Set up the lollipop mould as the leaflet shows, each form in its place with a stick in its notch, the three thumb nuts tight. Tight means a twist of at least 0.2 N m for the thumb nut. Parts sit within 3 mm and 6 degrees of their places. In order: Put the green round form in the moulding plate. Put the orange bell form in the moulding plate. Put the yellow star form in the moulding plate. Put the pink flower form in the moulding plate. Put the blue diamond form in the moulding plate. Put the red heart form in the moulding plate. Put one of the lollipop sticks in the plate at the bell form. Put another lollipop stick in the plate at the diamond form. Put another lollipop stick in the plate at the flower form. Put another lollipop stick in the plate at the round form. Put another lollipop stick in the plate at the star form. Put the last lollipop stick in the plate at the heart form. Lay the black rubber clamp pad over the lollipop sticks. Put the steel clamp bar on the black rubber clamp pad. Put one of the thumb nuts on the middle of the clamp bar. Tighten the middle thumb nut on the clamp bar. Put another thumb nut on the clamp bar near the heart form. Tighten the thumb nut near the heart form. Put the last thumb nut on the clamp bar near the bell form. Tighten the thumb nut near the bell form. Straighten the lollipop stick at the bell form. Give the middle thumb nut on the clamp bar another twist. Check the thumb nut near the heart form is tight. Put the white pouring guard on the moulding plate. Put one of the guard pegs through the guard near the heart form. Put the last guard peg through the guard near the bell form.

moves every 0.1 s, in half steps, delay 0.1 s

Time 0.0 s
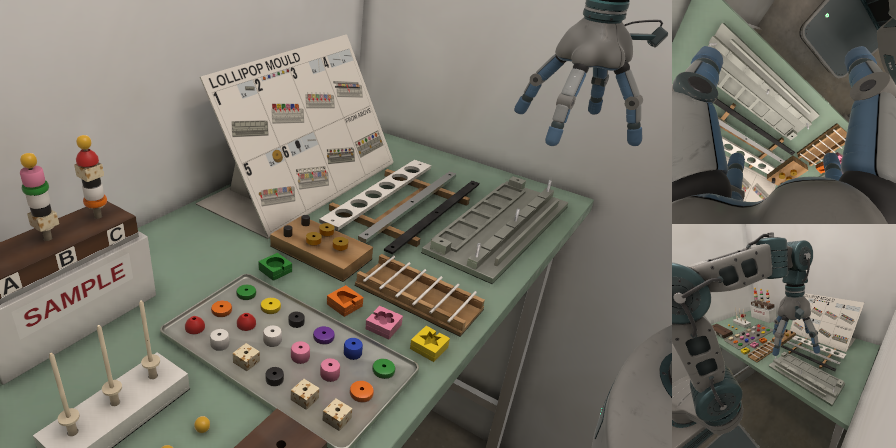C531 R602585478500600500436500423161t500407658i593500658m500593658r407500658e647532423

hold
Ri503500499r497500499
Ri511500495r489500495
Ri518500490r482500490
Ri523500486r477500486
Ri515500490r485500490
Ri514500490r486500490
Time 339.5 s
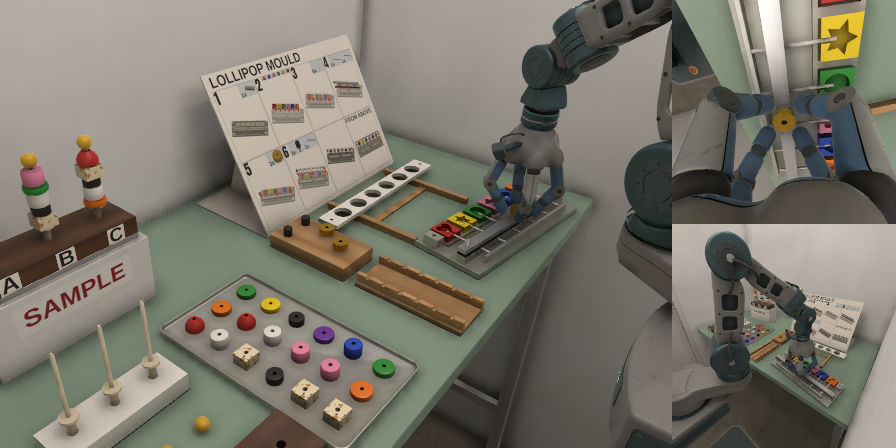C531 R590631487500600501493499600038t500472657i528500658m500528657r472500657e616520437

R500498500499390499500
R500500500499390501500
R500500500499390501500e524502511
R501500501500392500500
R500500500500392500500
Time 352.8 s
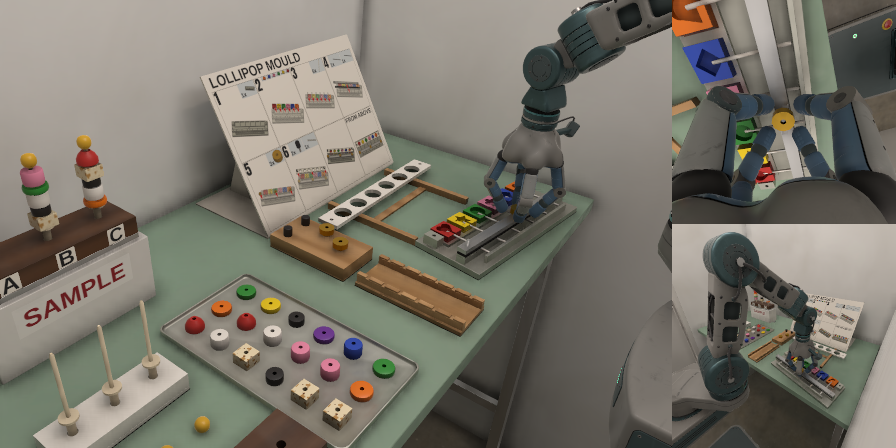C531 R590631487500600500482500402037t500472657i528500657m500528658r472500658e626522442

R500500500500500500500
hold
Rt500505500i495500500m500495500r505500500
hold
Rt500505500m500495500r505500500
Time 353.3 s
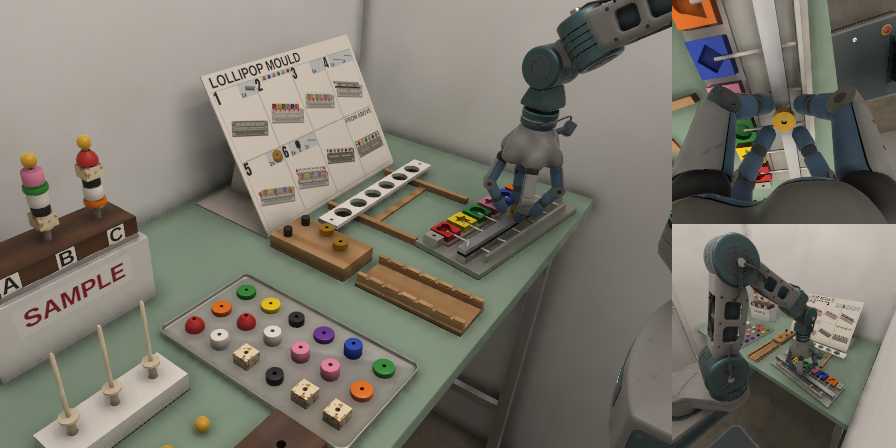C531 R590631487500600500483500402035t500473657i527500657m500527658r473500658e626522442

Rt500505500i495500500m500495500r505500500
Rt500505500i495500500m500495500r505500500
Rt500505500i495500500m500495500r505500500
Rt500501499i499500499m500498499r502500499
Rt500504498i495500497m500493497r506500497
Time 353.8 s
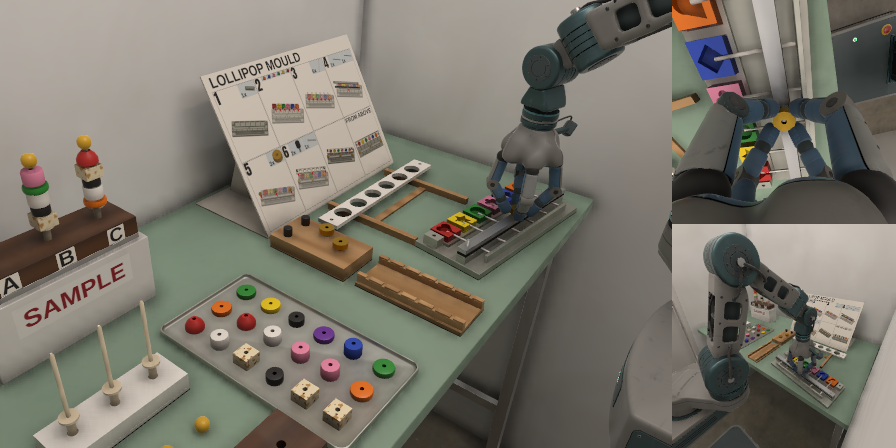C531 R590631487500600500483500402023t500479658i521500658m500521658r479500658e626522442

Rt500507496i490500495m500489494r511500494
Rt500509496i488500495m500487494r513500494
Ri488500495
R501498499500502500500m500488494
R501498499500518500500i489500495
R500498500500538500500
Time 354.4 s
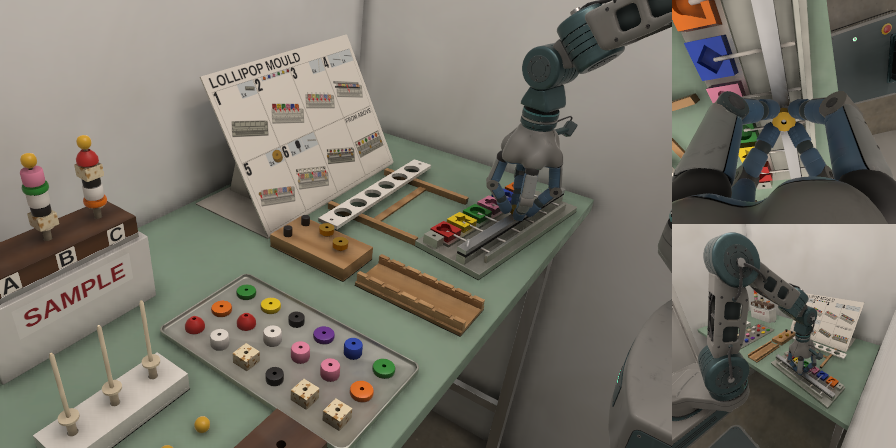C531 R590632487500600500481500402021t500480657i520500657m500520657r480500657e626522442

R500498500500554500500
R500498500500564500500
R500498500500570500500
R499498499500570500500e500498500
R499498499500570500500
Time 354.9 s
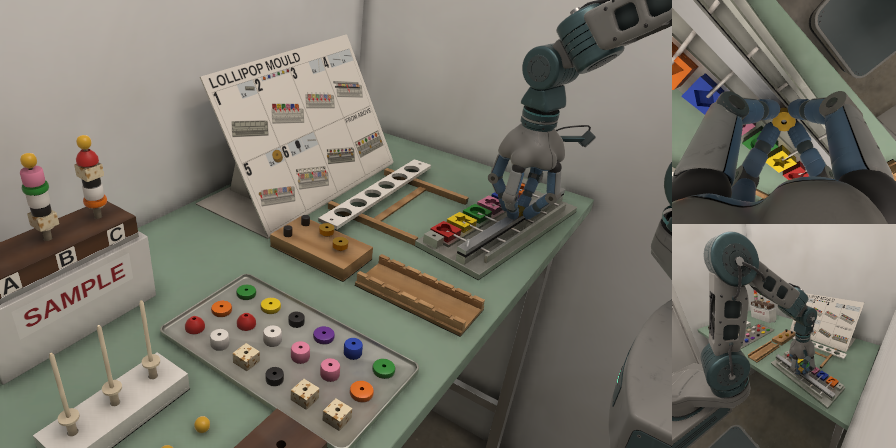C531 R590632487500600500427500431021t500480657i520500657m500520657r480500657e625521442

R500498500500568500500
R500498500500566500500
R500498500500560500500
R501498499500550500500
R501498499500538500500
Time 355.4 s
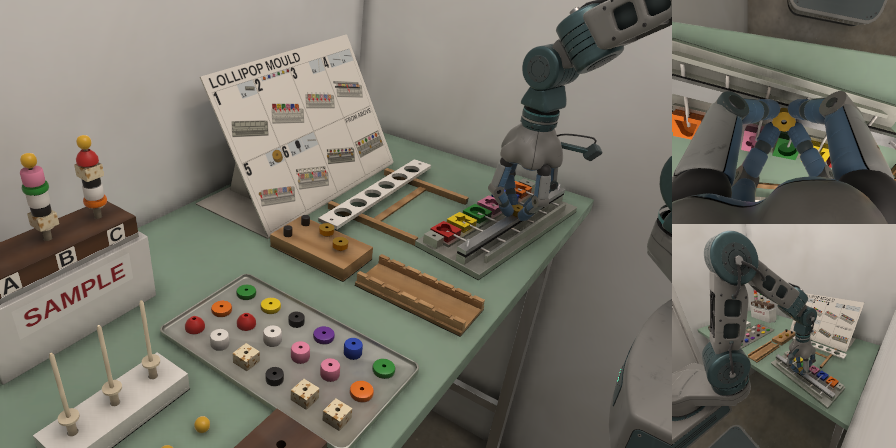C531 R590632487500600500403500478021t500480657i520500657m500520657r480500657e623521441

R501498499500522500500
hold
hold
R499498499500518500500
R499498499500540500500
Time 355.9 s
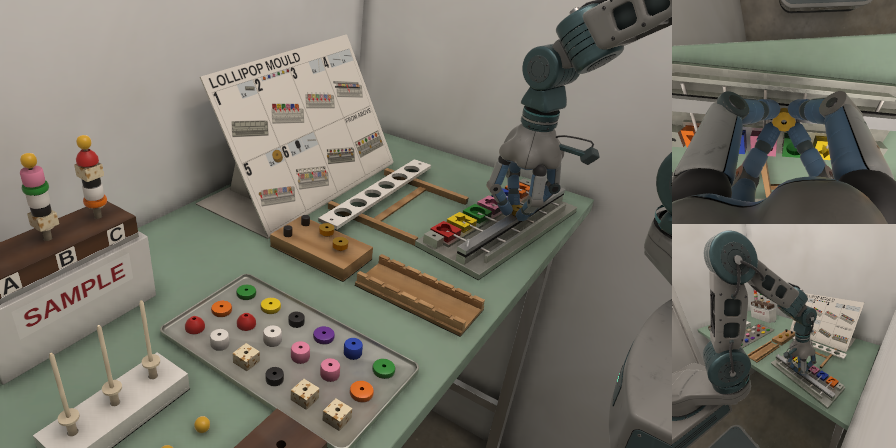C531 R590632487500600500400500496021t500480657i520500657m500520657r480500657e623521441

R499498499500556500500
R500498500500564500500
R500498500500568500500
R500498500500570500500
R500498500500570500500
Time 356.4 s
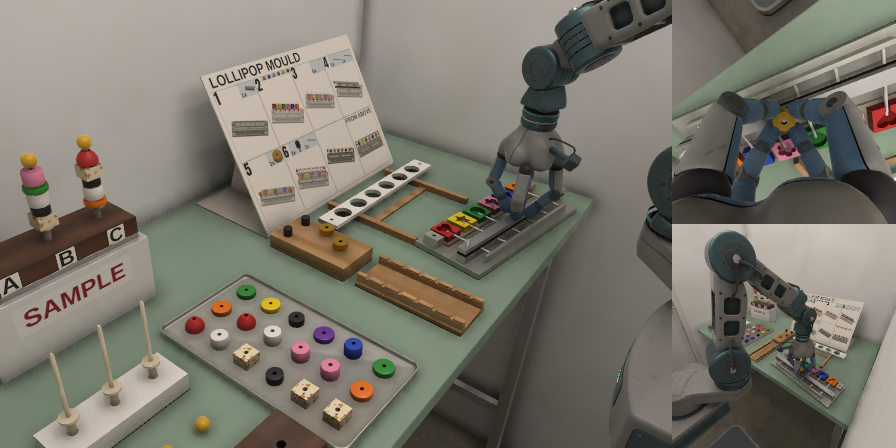C531 R590632487500600500415500552021t500480657i520500657m500520657r480500657e620520440

R500498500500568500500
R500498500500564500500
R500498500500560500500
R500498500500550500500
R500498500500538500500
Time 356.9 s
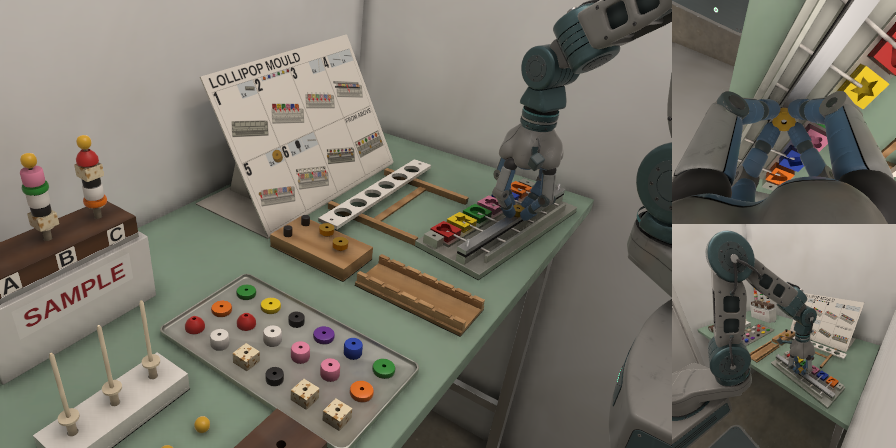C531 R590632487500600500453500588021t500480657i520500657m500520657r480500657e618520439

R500498500500522500500
hold
hold
R500498500500518500500
R500498500500540500500
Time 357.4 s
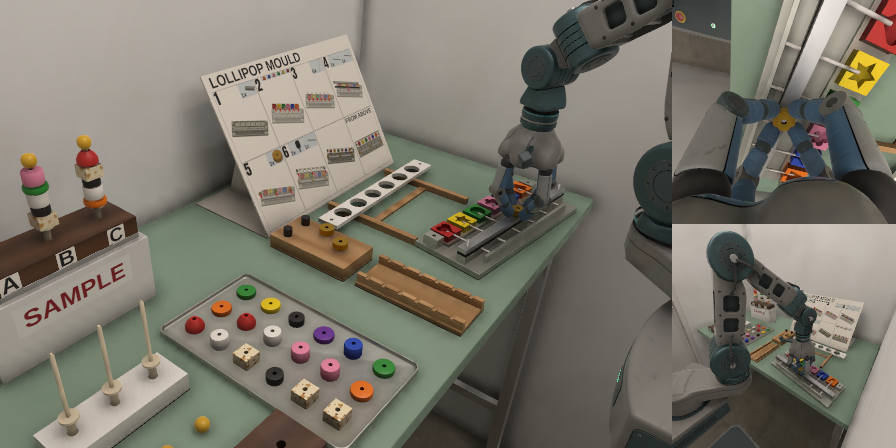C531 R590632487500600500471500596021t500480657i520500657m500520657r480500657e617520438

R499498499500556500500
R499498499500564500500
R500498500500568500500
R500498500500570500500
R500498500500570500500
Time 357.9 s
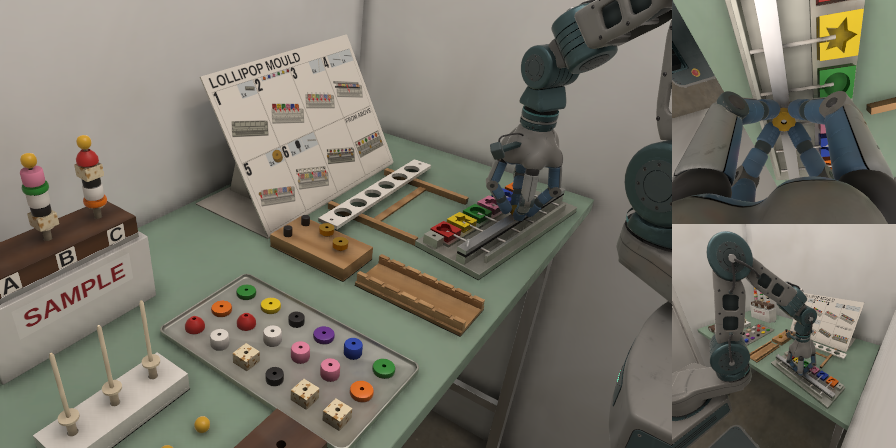C531 R590632487500600500529500596021t500480657i520500657m500520657r480500657e614520437

R500498500500568500500
R499498499500564500500e497500494
R499498499500560500500
R500498500500550500500
R499498499501538499500
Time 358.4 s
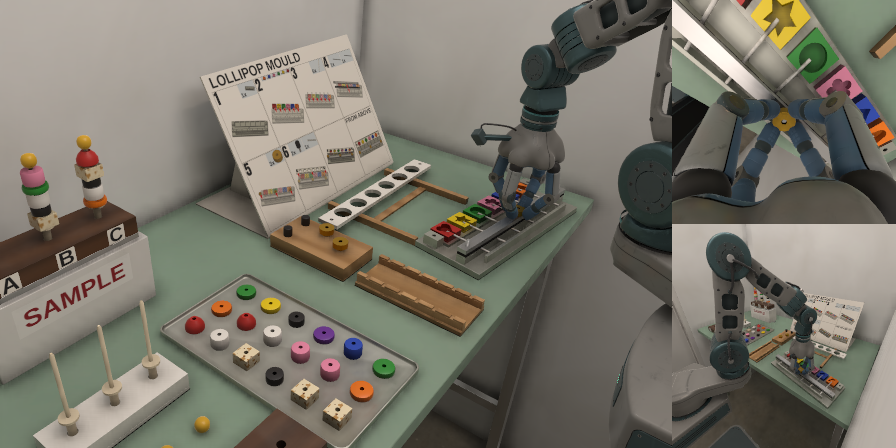C531 R590632487500600499576500565021t500480657i520500657m500520657r480500657e612520436

R500498500501522499500
hold
hold
R500498500501518501500
R500498500501540501500
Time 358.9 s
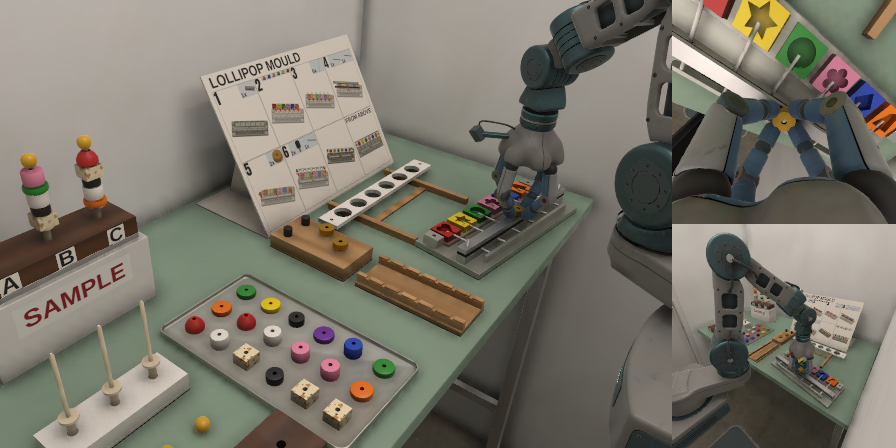C531 R590632487501600500583500556021t500480657i520500657m500520657r480500657e612520436

R499498499500556500500
R499496499500564500500
R500496500500568500500
R500498500500570500500
R500498500500570500500
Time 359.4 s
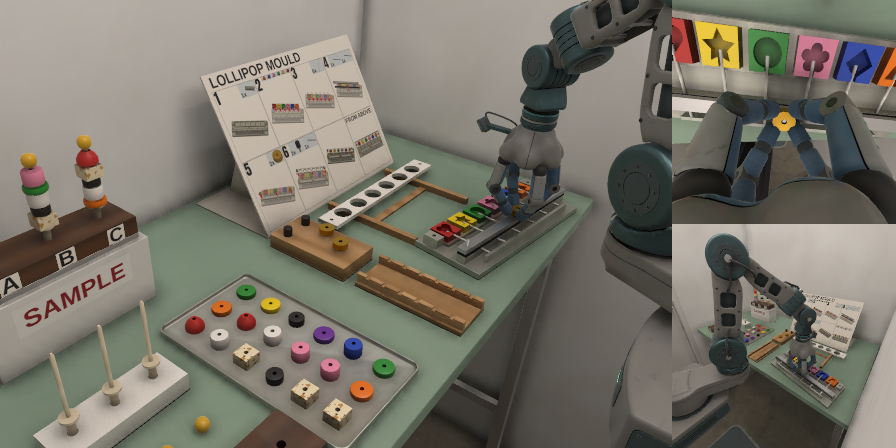C531 R590632487500600500600500504021t500480657i520500657m500520657r480500657e609520435

R500498500500568500500
R500498500500566500500
R501498499500562500500
R501498499500550500500
R501498499500538500500
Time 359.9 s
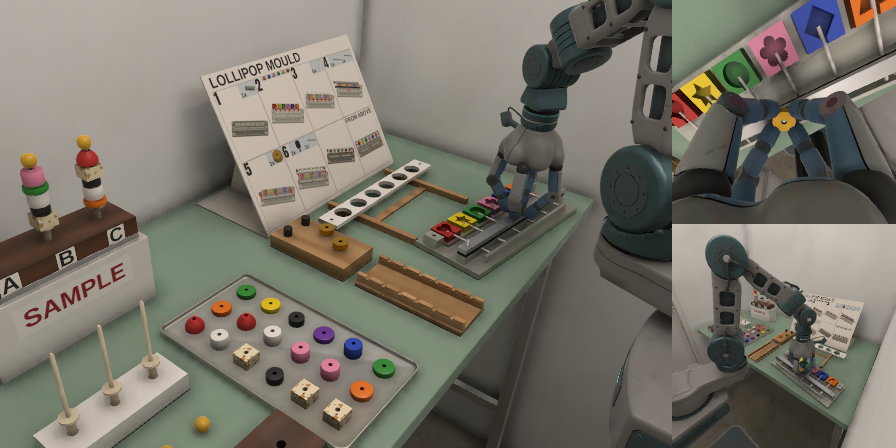C531 R590632487500600500585500447021t500480657i520500657m500520657r480500657e606520434

R501498499500522500500
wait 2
Rt500506498i492500496m500491496r509500496
R501498499500502500500t500502499i497500499m500497499r503500499
Rt500499500i501500500m500501500r499500500
Rt500497500i503500500m500503500r497500500
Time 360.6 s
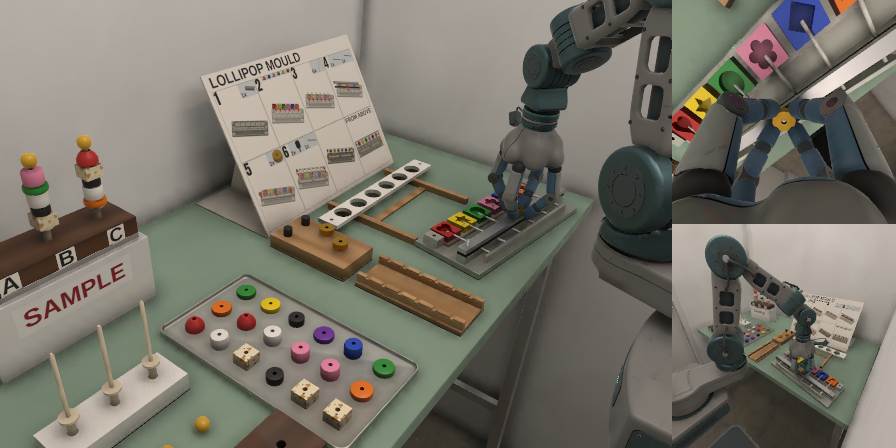C531 R590632487499600500577500436022t500479658i521500657m500520658r479500658e606520433

Rt500495500i505500500m500505500r495500500
Rt500493500i507500500m500507500r493500500
Ri505500500
Rt500498500m500503500r497500500
hold
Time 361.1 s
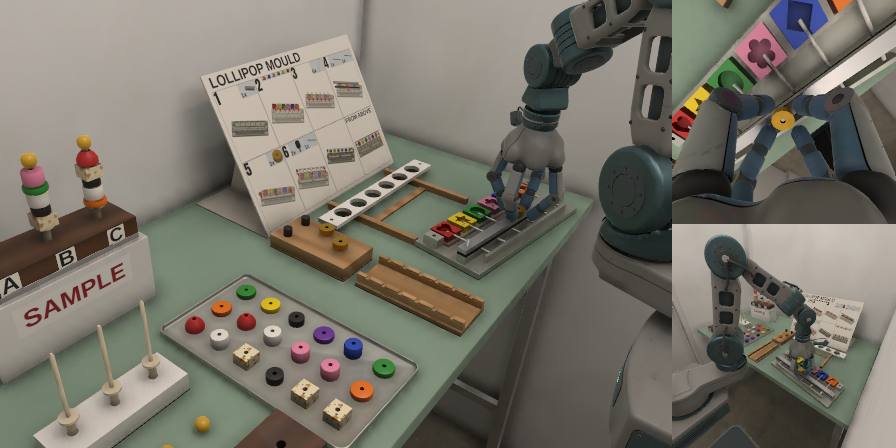C531 R591631487500600500577500436037t500471658i528500657m500528658r472500658e606520433

hold
R497500500500480500500
R499500501500460500500
R500500500500446500500
R501500499500434500500
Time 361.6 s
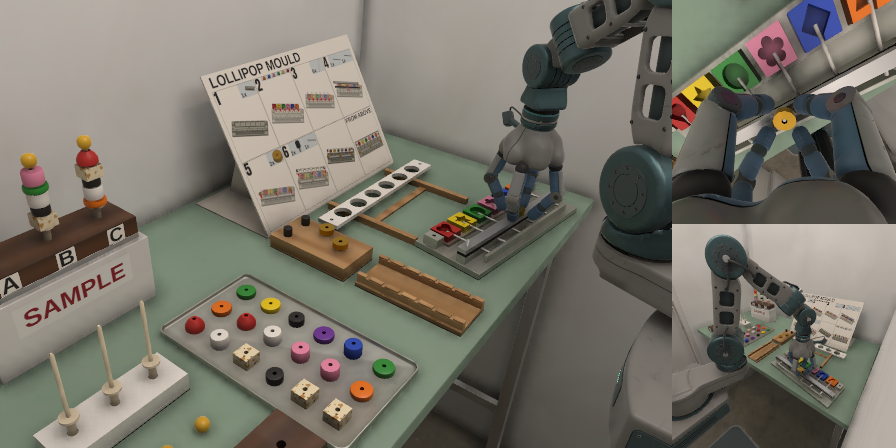C531 R590631487500600500590500457037t500472658i528500657m500528658r472500658e606520433

R500500500500420500500e517498506
R500500500500414500500
R501500501500422500500
R500498500500436500500
R500498500500458500500
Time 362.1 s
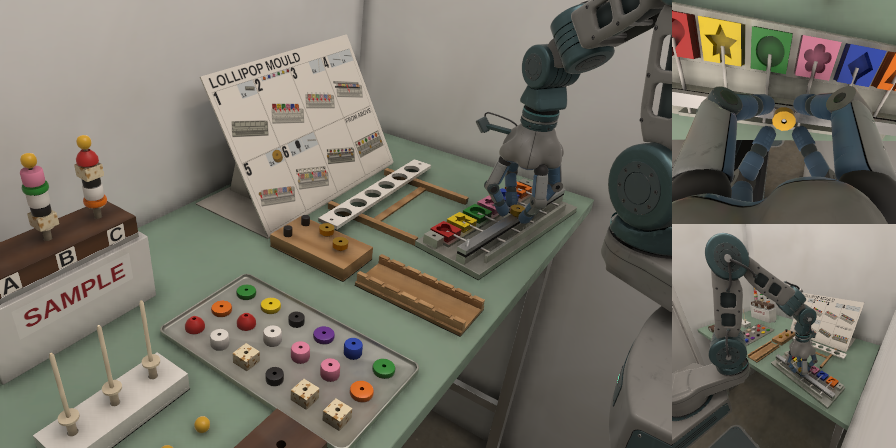C531 R590631487500600500598500520037t500472658i528500657m500528658r472500658e609520435

R500500500500480500500
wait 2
R500500500500500500500
hold
Rt500506500i495500500m500494500r506500500
hold
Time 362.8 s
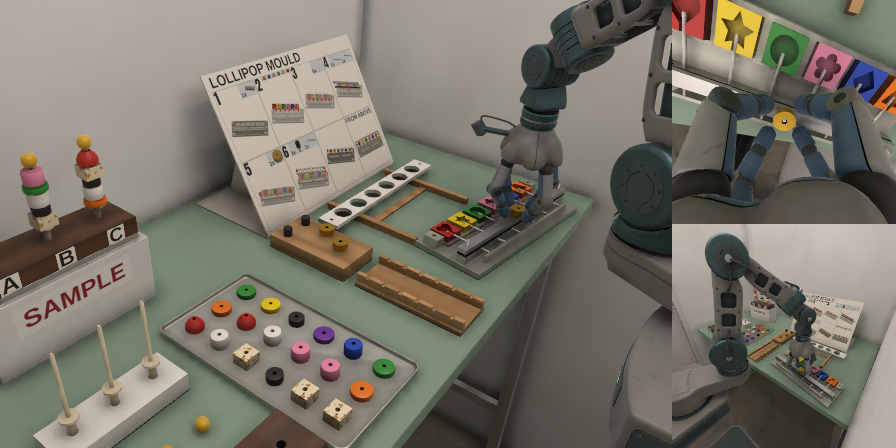C531 R590631487500600500594500534037t500472658i528500657m500528658r472500658e610520435

Rt500506500i495500500r506500500
Rt500506500i495500500m500494500r506500500
Rt500506500i495500500m500494500r506500500
Rt500504500i495500500m500497500r506500500
Rt500503498i498500499m500497498r503500498
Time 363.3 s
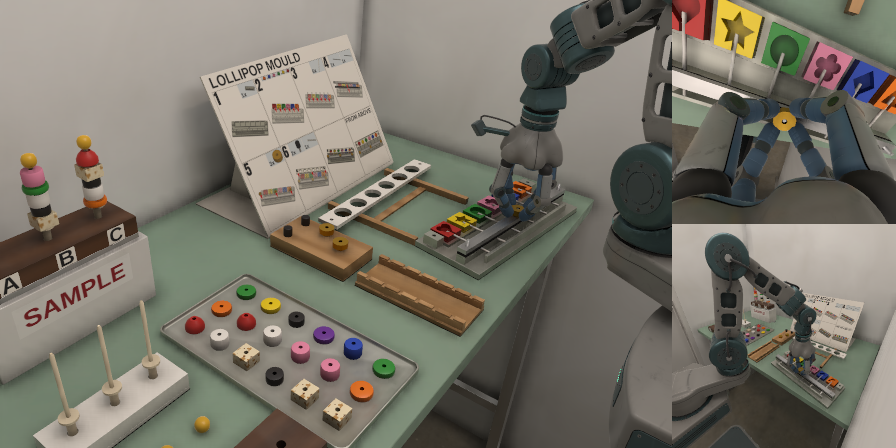C531 R590631487500600500594500534022t500480659i521500658m500521659r480500659e610520435

Rt500507496i492500496m500490495r509500495
Rt500511494i485500492m500483491r516500491
Rt500514493i482500490m500479489r520500489
Rm500480490r519500490
Rt500513494i483500491
R500498500500506500500
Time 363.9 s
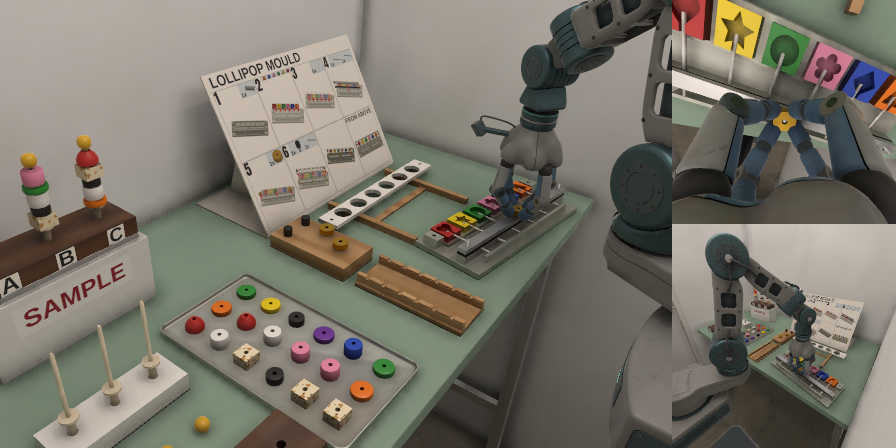C531 R590632487500600500594500534019t500482657i520500657m500520658r481500657e610520435

R500498500500514500500
R500498500500516500500
R500498500500516500500
R500498500500516500500
R500498500500516500500
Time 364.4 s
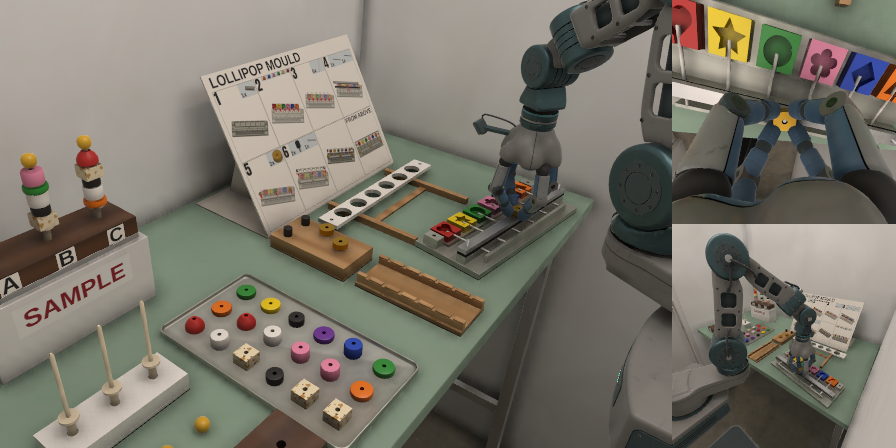C531 R590632487500600500597500523019t500482657i520500657m500520658r481500657e610520435

hold
hold
hold
R500498500500508500500
R500498500500516500500
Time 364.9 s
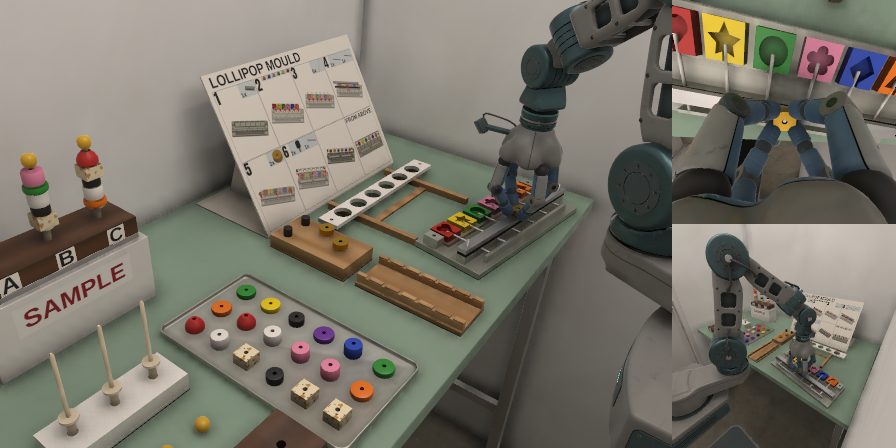C531 R590632487500600500598500518019t500482657i520500657m500520658r481500657e609520435

R500498500500518500500
R501498499500518500500
R501498499500518500500
R501498499500516500500
hold
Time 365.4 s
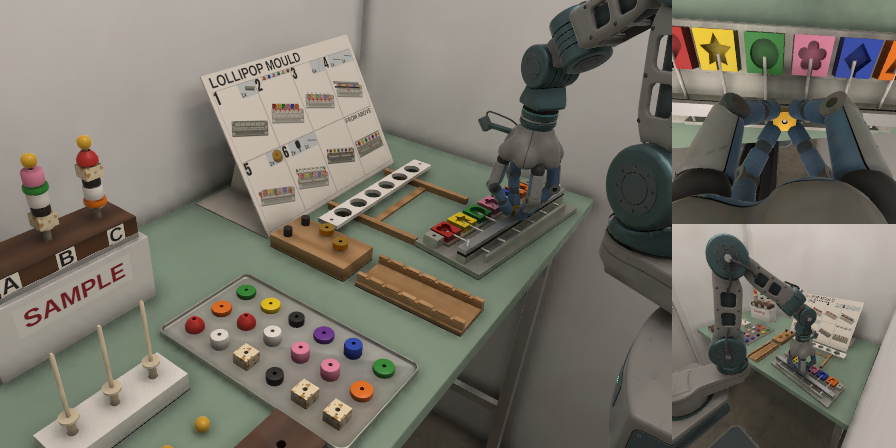C531 R590632487500600500600500502019t500482657i520500657m500520658r481500657e608520434

hold
Rt500510496i487500494m500485493r514500493
Rt500503499i496500498m500495498r505500498
Rt500499500i501500500m500501500r499500500
Rt500497500i503500500m500503500r497500500
R500500500t500495500i504500500m500505500r495500500
Rt500491499i508500499m500508499r491500499
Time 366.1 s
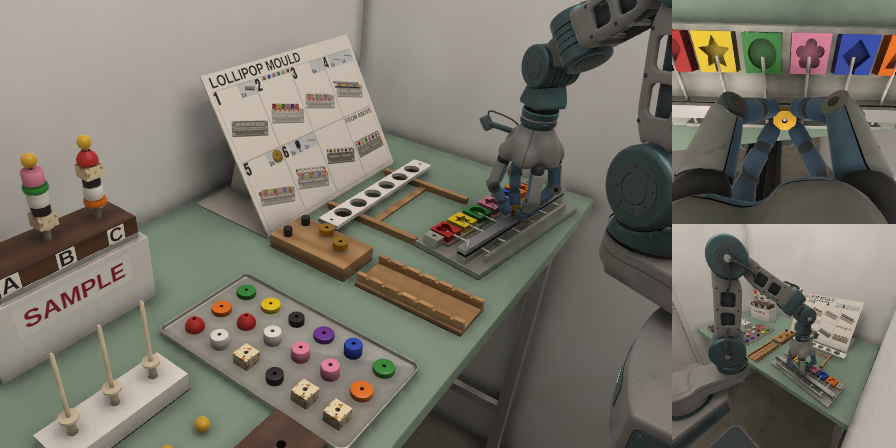C531 R590631487500600499600500501026t500478658i523500657m500523658r478500658e608520434

Rt500493500i507500500m500506500r493500500
Rt500496500i503500500m500503500r496500500
hold
Rt500501500
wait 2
R500500500500482500500
R500500500500462500500
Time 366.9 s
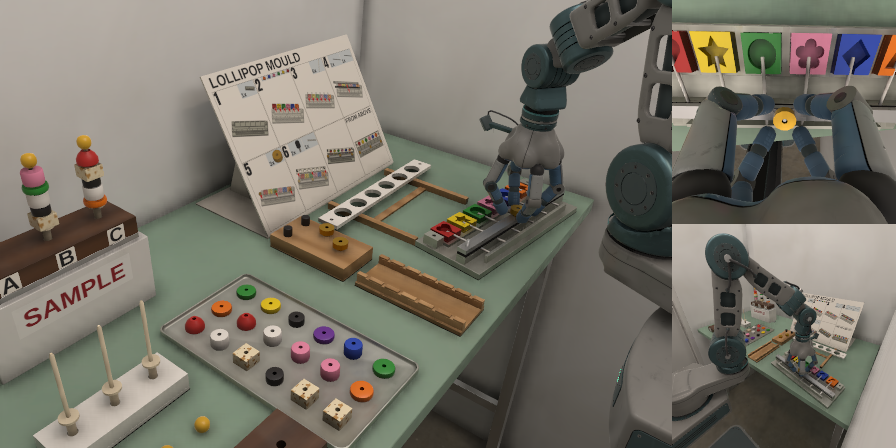C531 R590631487500600500600500502037t500472658i528500657m500528658r472500657e609520435

R501498501500450500500
R500498500500446500500
R500500500501450501500
R500500500501462501500
R500500500500478500500
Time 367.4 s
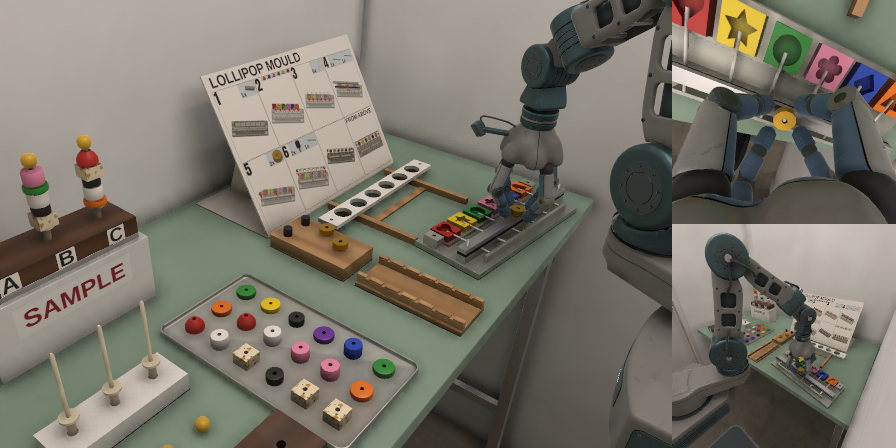C531 R590631487500600500589500545037t500472658i528500657m500528658r472500657e611520435

hold
hold
hold
Rt500506500i496500500m500494500r505500500
hold
Rt500506500i496500500m500494500r505500500
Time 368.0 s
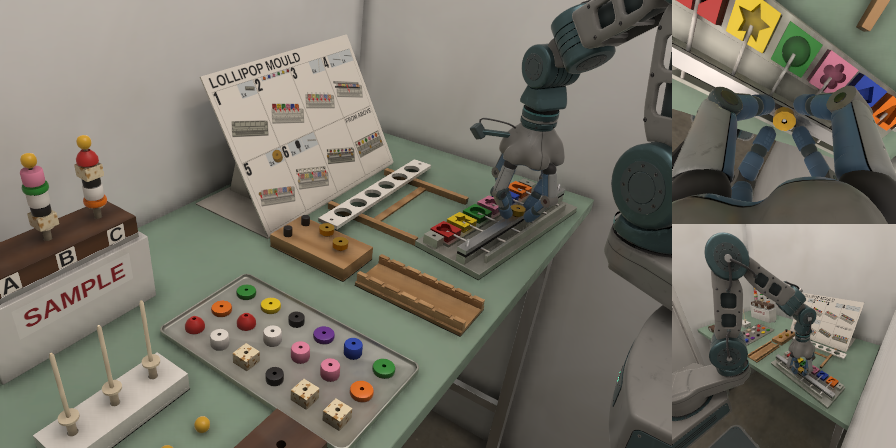C531 R590631487500600500586500550032t500475658i527500657m500526658r474500658e611520435

Rt500506500i496500500m500494500r505500500
Rt500506500i496500500m500494500r505500500
Rt500501499i496500500m500499499r505500500
Rt500500499i495500500r500500499
Rt500508496i493500497m500489495r508500496
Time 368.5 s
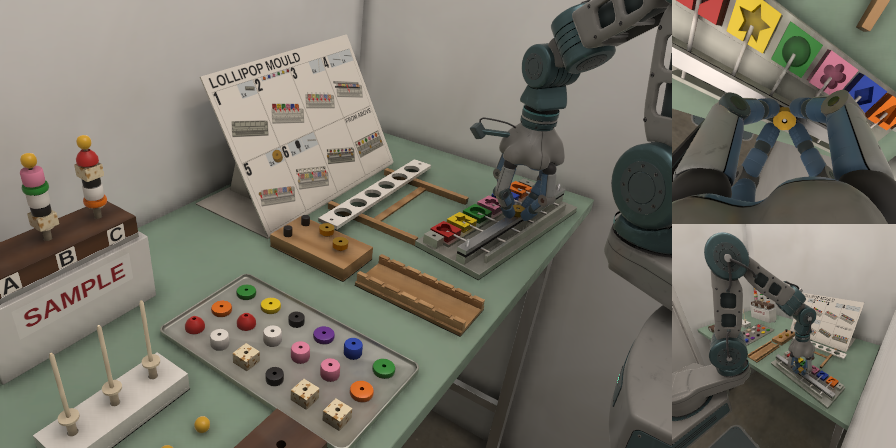C531 R590631487500600500586500550025t500479658i522500658m500522659r479500658e611520435

Rt500514494i486500493m500481492r516500492
hold
Ri487500493
R500498500500504500500
R500498500500510500500
R500498500500516500500
R501498499500520500500i486500493m500481491r516500492e504500502
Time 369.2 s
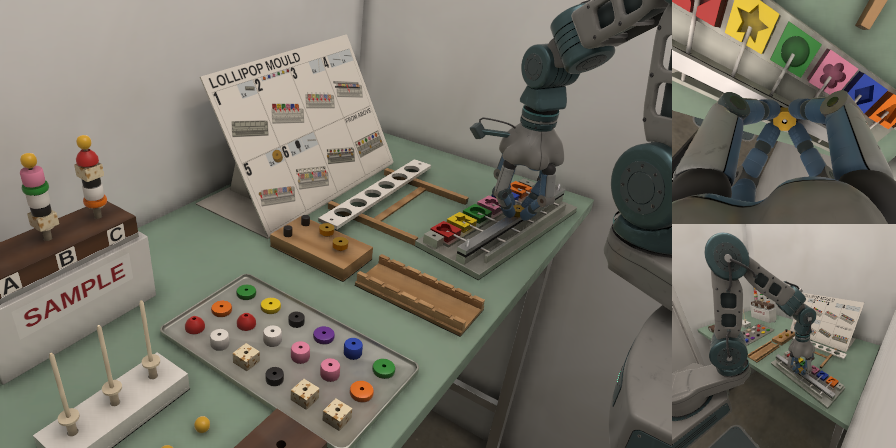C531 R590631487500600500589500546022t500481658i521500657m500521658r480500657e610520435

R501498499500522500500t500514494i483500492m500479490r518500491
R501500501500522500500t500515493i481500490m500477488r520500490
R500500500500522500500t500516492i480500489m500477487r520500489
R501498501500520500500
R501498501500518500500
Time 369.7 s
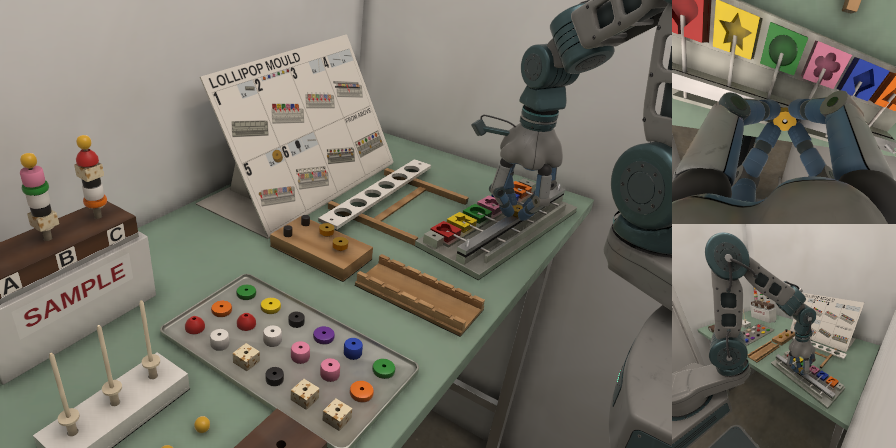C531 R590631487500600500595500530020t500481658i521500657m500520658r481500657e610520435

R500498500500518500500
R500498500500514500500
R501498501500508500500
hold
R500498500
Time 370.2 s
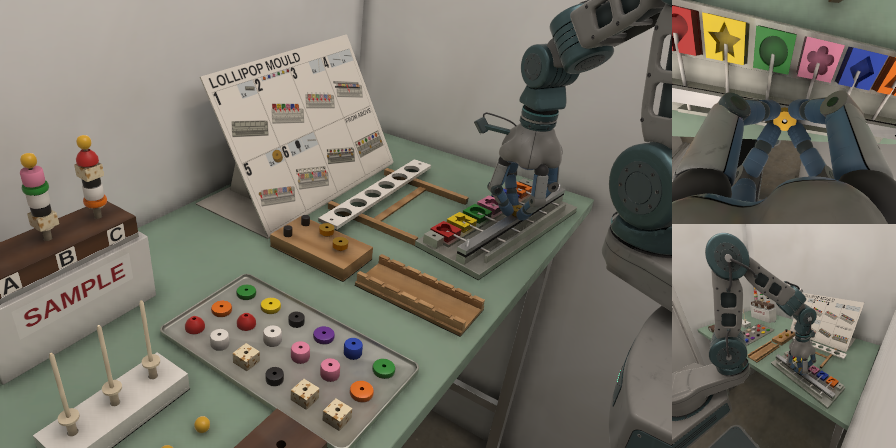C531 R590631487500600500598500518019t500481657i520500656m500520657r481500657e610520435

hold
Rt500508497i490500496m500488495r510500496
Rt500499500i499500500m500499500r499500500
Rt500498500i502500500m500502500r498500500
Rt500496500i504500500m500504500r496500500
Rt500492499i508500499m500507499r493500499
Rt500492499i508500500m500507499r493500500
Rt500495500i503500501m500504500r495500500
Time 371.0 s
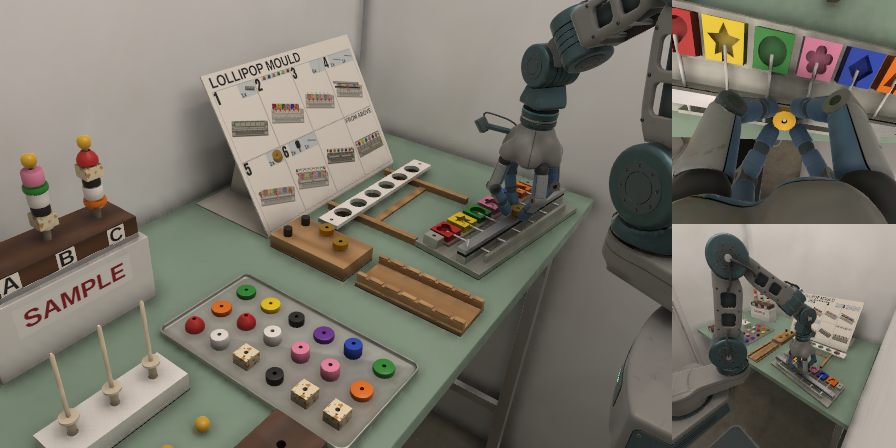C531 R590631487500600500598500517032t500475657i526500656m500525658r475500657e610520435

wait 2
Rt500501500
hold
Ri501500500
hold
R500494500t500502499i496500498m500496498r503500499
R501484499500498500500t500505498i491500497m500491497r507500498
R500470500500494500500t500502499i497500499m500497499r502500499
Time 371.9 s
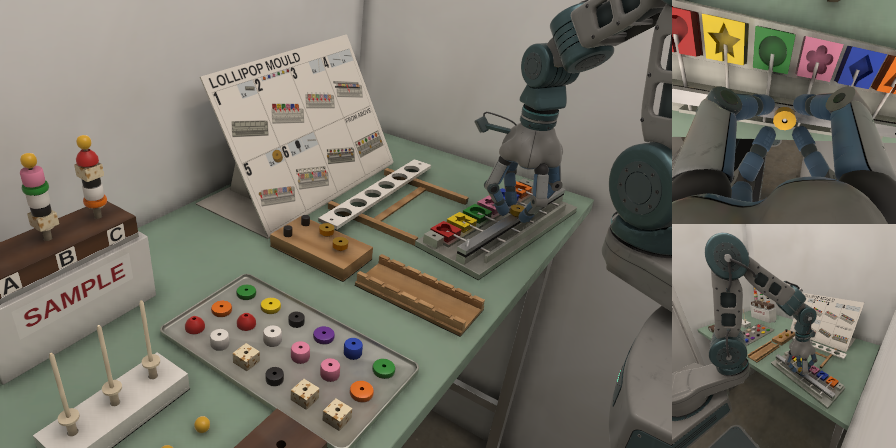C531 R590631487500600500598500517036t500473657i527500657m500527658r472500657e610520434

R499456499500490500500t500503499i495500498m500494498r505500498
R490456498500484500500t500498502i504500502m500504502r498500502
R478468493500476500500
R466482490500468500500t500498501r497500502
R462492488500464500500
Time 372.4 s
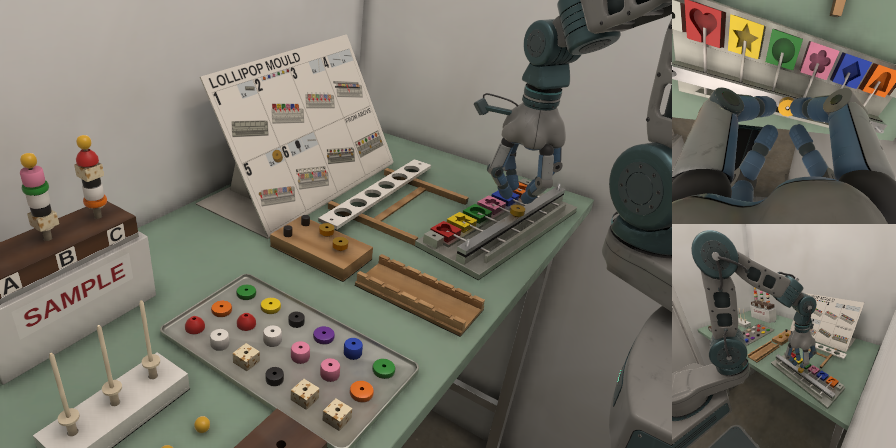C531 R587621486500600500595500533032t500474658i525500657m500525657r475500657e611519428

R462496486500464500500m500501500
R461498487499462501500
R459498488499462501500
R459498488500464500500
R460498485500464500500
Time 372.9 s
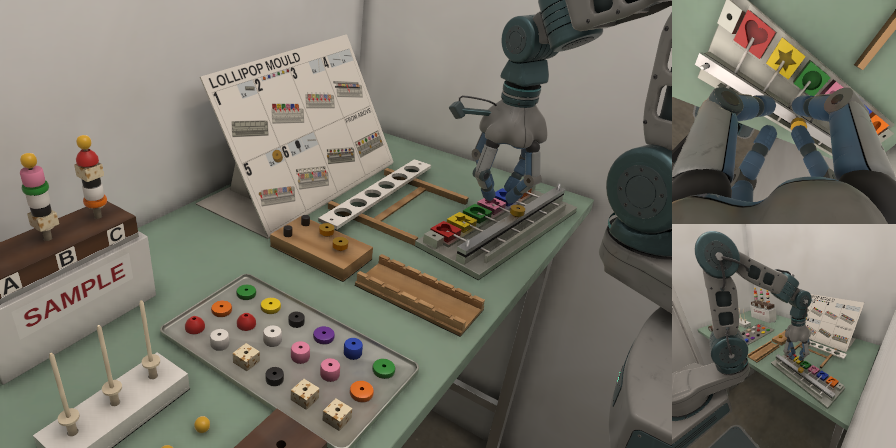C531 R578620483500600500580500560034t500474657i526500658m500526658r474500658e609519428

R460498485500462500500
R461498487500462500500
R461498487500464500500
R461498487500464500500
R461498487500462500500
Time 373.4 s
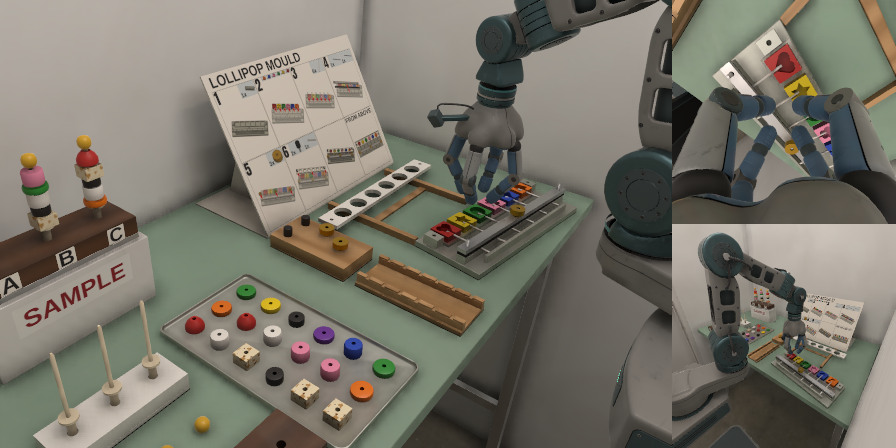C531 R566619478500600500552500586034t500474657i526500658m500526658r474500658e605519429

R461498487500464500500
R459498488499464501500
R459498488499462501500
R461496487500462500500
R460496485500464500500
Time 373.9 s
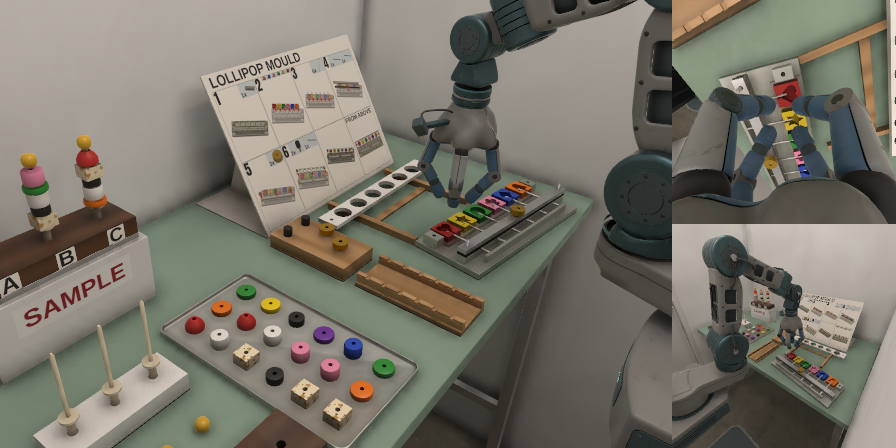C531 R555619475500600500519500598034t500474657i526500658m500526658r474500658e600520430

R460500485500464500500
R459502488500464500500
R462500488501464501500
R461500487501462501500
R461500487500462500500
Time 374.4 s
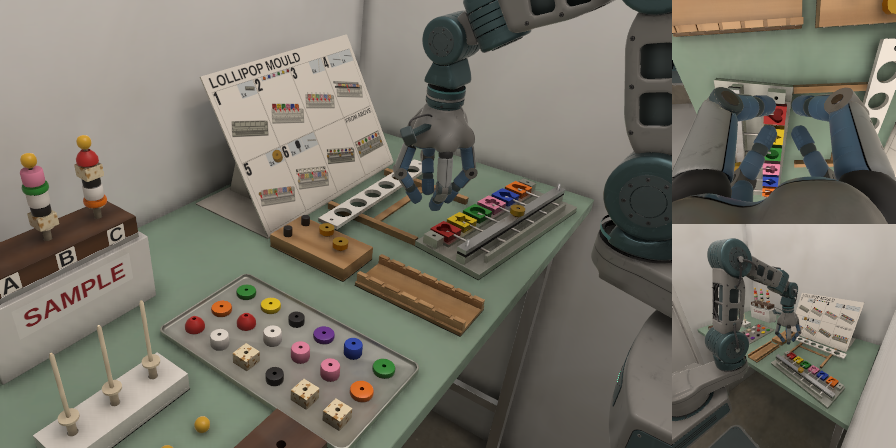C531 R545619471500600500485500599034t500474657i526500658m500526658r474500658e594521431

R461502487500464500500
R461502487499464501500
R462502486499464501500
R462502486500462500500
R461500487500462500500
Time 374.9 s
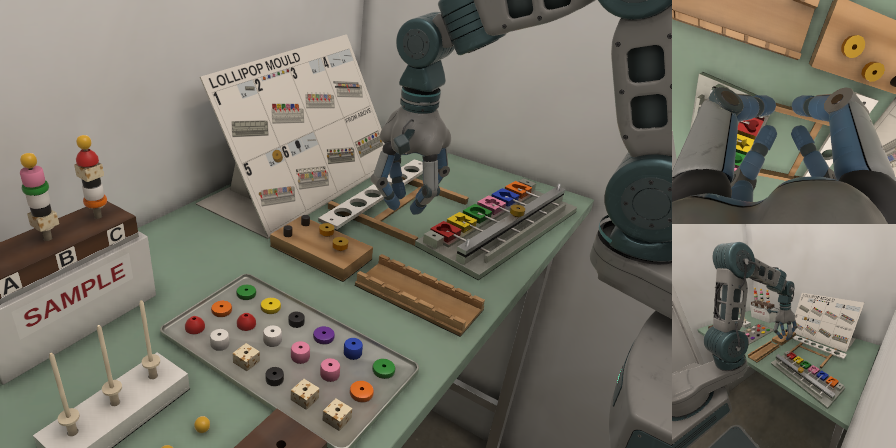C531 R534619468500600500452500588034t500474657i526500658m500526658r474500658e588523432

R461500487500464500500
R462500488501464501500
R462500488501464501500
R461500487500464500500
R461502487500462500500
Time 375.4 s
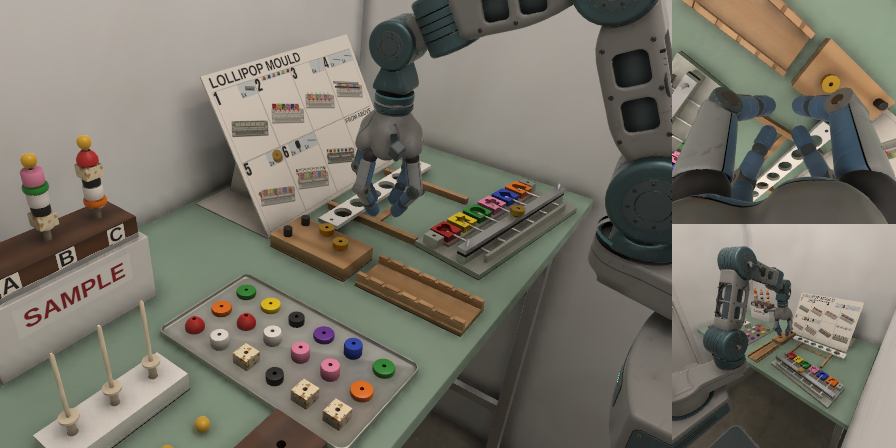C531 R524619464500600500425500566034t500474657i526500658m500526658r474500658e581526432

R461502487500462500500
R462502486500464500500
R462504486499464501500
R462508488499464501500
R469518493501470501500
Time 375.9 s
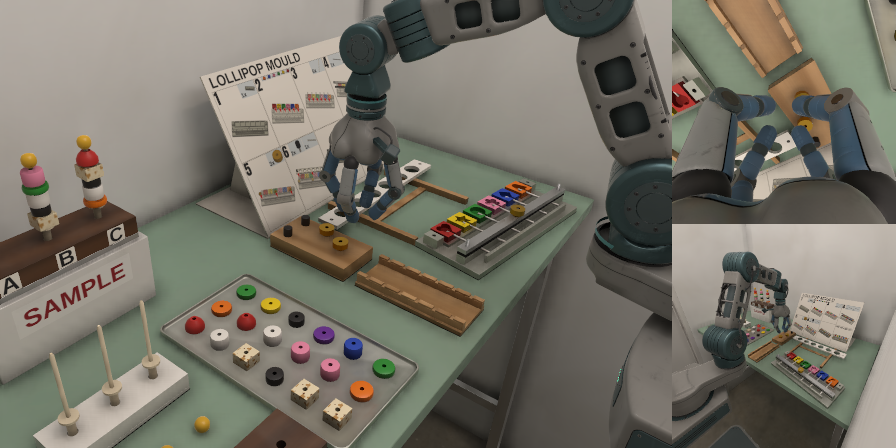C531 R513620460500600500407500536034t500474657i526500658m500526658r474500658e574529432

R478534493501476501500
R487540495500484500500
R493534498500490500500
R494522500
hold
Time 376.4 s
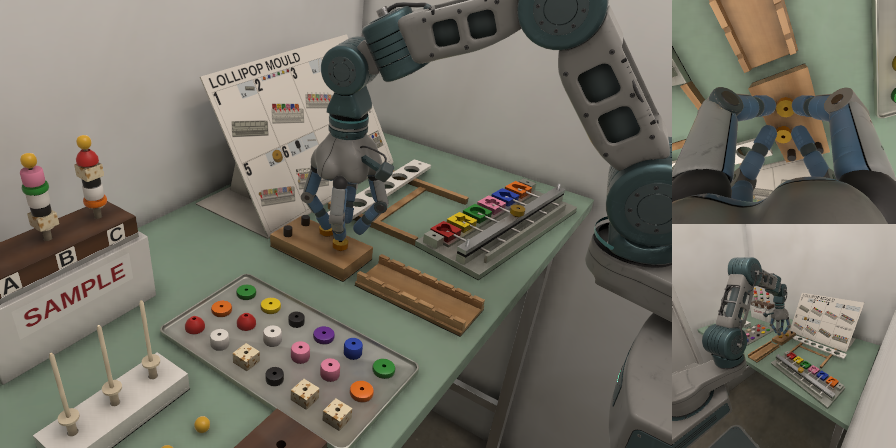C531 R509628459500600500402500520034t500474657i526500658m500526658r474500658e569532433

hold
hold
R501508501500498500500
R501516501
R500522500500498500500
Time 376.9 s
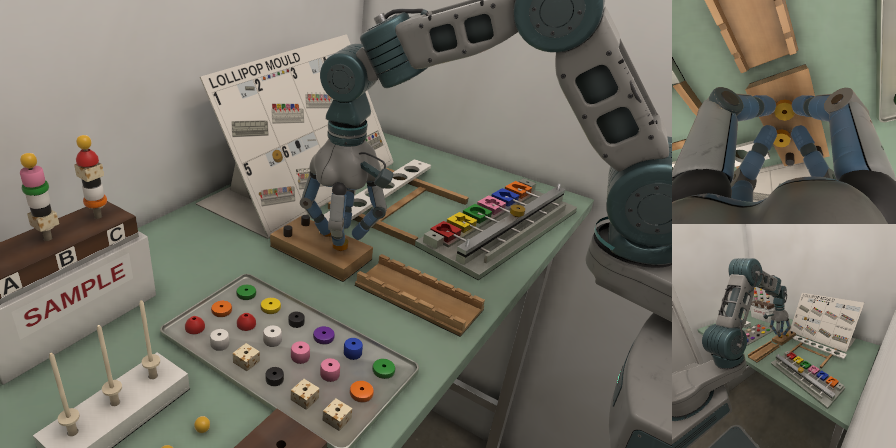C531 R509630459500600500402500519034t500474657i526500658m500526658r474500658e568533433

R500522500
R500518500
R500514500
R500510500
R500508500500498500500
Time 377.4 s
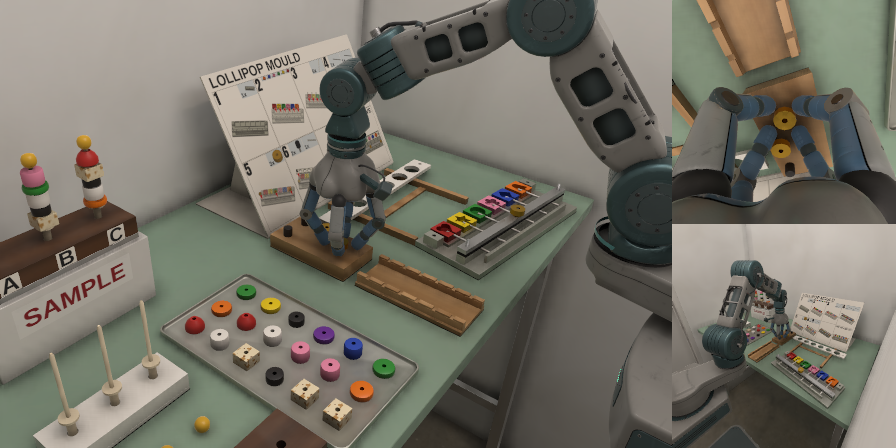C531 R509635459500600500402500518034t500474657i526500658m500526658r474500658e567535434

hold
R500502500
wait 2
Rt500505500i495500500m500495500r505500500
hold
Rt500505500i495500500m500495500r505500500
Rt500505500i495500500m500495500r505500500
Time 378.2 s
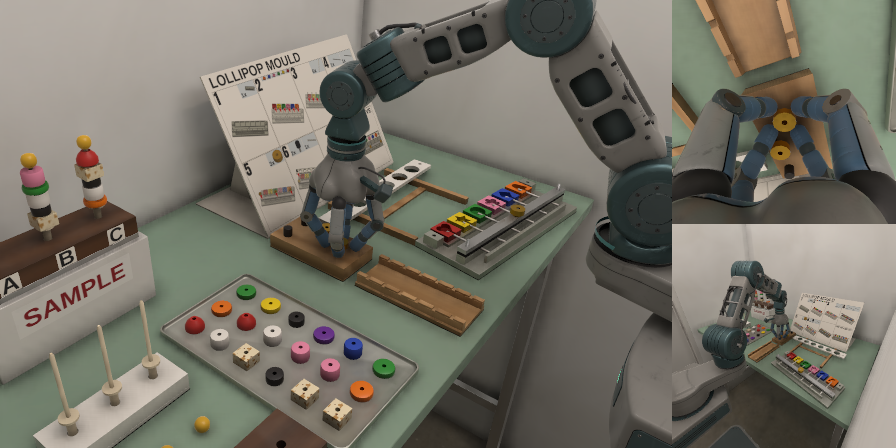C531 R509635459500600500402500517026t500478657i523500658m500523658r478500658e566535434

Rt500501499i498500499m500498499r502500499
Rt500504498i493500497m500493497r507500497
Rt500507496i487500493m500487493r513500493
Rt500509495i484500492m500484492r516500492
Rt500509496i485500493r515500493
